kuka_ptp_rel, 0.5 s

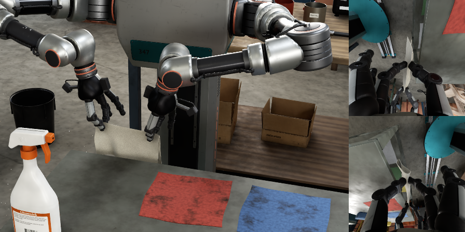R joints 101 45 -107 122 -85 62 80, 406 -119 846, 2 28 -96, -99 11 1, 0, tips 0 -10 145, 23 79 145, 0 7 148, -23 79 145. L joints 99 30 -105 111 -81 62 71, 422 33 846, -4 -27 -96, 99 -11 -1, 0, tips 0 11 146, 23 -78 145, 0 -5 148, -23 -78 145. Torso joints 572. Camera 1758 457 1604, -86 -23 -45, -27 96 1

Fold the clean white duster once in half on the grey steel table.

R: PTP_REL {A1 -0.75, A2 -1.22, A3 -0.65, A4 -7.81, A5 2.08, A6 -0.09, A7 -7.27}
L: PTP_REL {A1 -1.62, A2 -1.79, A3 0.42, A4 -8.53, A5 1.80, A6 0.88, A7 -7.08}
